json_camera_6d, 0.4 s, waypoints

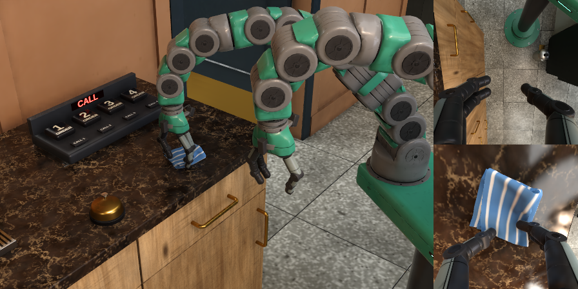R -116 35 1632, 4 86 51, 80 28 -53, 45, tips 0 -25 145, 12 25 146, -12 49 146. L 125 77 1209, 10 79 61, 74 35 -58, 50, tips 0 35 146, 12 -33 146, -12 -33 147. Camera 907, -1 -85 -53
{"right": {"position": [-0.116, 0.035, 1.632], "rotation": [0.596, -0.432, 0.677, 0.802, 0.282, -0.526], "gripper": 0.045, "thumb": [0.000, -0.025, 0.145], "index": [0.012, 0.025, 0.146], "middle": [-0.012, 0.049, 0.146]}, "left": {"position": [0.125, 0.077, 1.209], "rotation": [0.665, -0.509, 0.547, 0.740, 0.347, -0.576], "gripper": 0.050, "thumb": [0.000, 0.035, 0.146], "index": [0.012, -0.033, 0.146], "middle": [-0.012, -0.033, 0.147]}}

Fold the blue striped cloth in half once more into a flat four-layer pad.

{"right": {"position": [-0.114, 0.039, 1.633], "rotation": [0.592, -0.433, 0.680, 0.806, 0.327, -0.494], "gripper": 0.046, "thumb": [0.000, -0.026, 0.145], "index": [0.012, 0.025, 0.146], "middle": [-0.012, 0.049, 0.146]}, "left": {"position": [0.125, 0.077, 1.209], "rotation": [0.665, -0.509, 0.547, 0.740, 0.347, -0.576], "gripper": 0.051, "thumb": [0.000, 0.034, 0.146], "index": [0.012, -0.033, 0.146], "middle": [-0.012, -0.034, 0.147]}}
